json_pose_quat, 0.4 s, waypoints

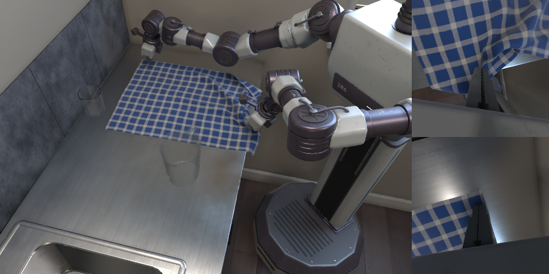R 447 -767 -1, 9 -29 -95, -72 -68 14, 0. L 309 -227 9, 10 -39 -92, -94 -33 4, 2. Camera 837 350 869, -33 -55 -76, -85 52 0
{"right": {"position": [0.447, -0.767, -0.001], "rotation": [0.118, 0.912, -0.379, 0.100], "gripper": 0.000}, "left": {"position": [0.309, -0.227, 0.009], "rotation": [0.133, 0.801, -0.563, 0.154], "gripper": 0.002}}

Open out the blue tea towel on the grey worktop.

{"right": {"position": [0.448, -0.774, -0.004], "rotation": [0.120, 0.912, -0.379, 0.102]}, "left": {"position": [0.311, -0.230, 0.009], "gripper": 0.005}}
